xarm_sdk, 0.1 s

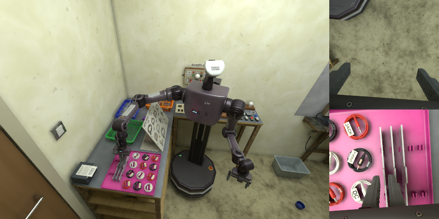R 610 -384 890, 24 8 -97, 33 -94 1, 13. L 323 368 780, 0 0 -100, 0 100 0, 110. Base. Camera 1045 167 1818, -72 -37 -59, -46 89 0
right.set_servo_cartesian([610.0, -384.5, 890.4, 179.5, -14.8, 19.7])
right.set_gripper_position(101)
left.set_servo_cartesian([323.1, 368.2, 780.3, -180.0, -0.1, -180.0])
left.set_gripper_position(850)
base.move(0.0, 0.0, 0.0)

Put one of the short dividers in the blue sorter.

right.set_servo_cartesian([609.1, -384.2, 881.3, 179.5, -14.8, 19.6])
left.set_servo_cartesian([323.3, 368.4, 780.2, -179.9, -0.1, -180.0])
base.move(0.0, -0.2, 0.0)
